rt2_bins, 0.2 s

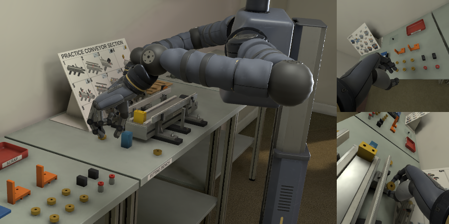R 484 -152 60, 0 0 -100, 50 86 0, 12, tips 15 29 125, 15 67 125, 7 44 63, -10 42 56, -22 42 51. L 393 431 222, 0 0 -100, -100 -9 0, 21, tips 15 -28 125, 24 -65 125, 6 -64 125, -10 -40 66, -21 -39 60. Base. Camera 135 1534 684, 10 -94 -33, -99 -13 7

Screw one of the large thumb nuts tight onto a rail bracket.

0 128 128 126 128 128 128 255 128 128 128 128 128 128 128 128 128 128 128 128 128 128 128 128 128 128 128 128 128 199 128 128 128 128 128 128 128 128 128 128 128 128 128 128 128 128 128 128
